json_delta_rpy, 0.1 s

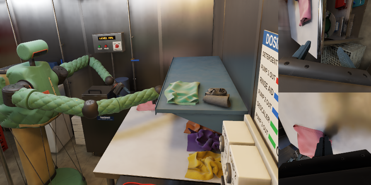R 924 244 919, -25 50 -83, 38 -74 -56, 3. L 605 444 929, 78 -14 -62, -61 11 -79, 80. Base. Camera 1305 -1334 1646, -29 89 -34, 96 28 -8

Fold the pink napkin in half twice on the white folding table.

{"right": {"position": {"x": -1.3, "y": -0.4, "z": 3.0}, "grip": 0.05}}
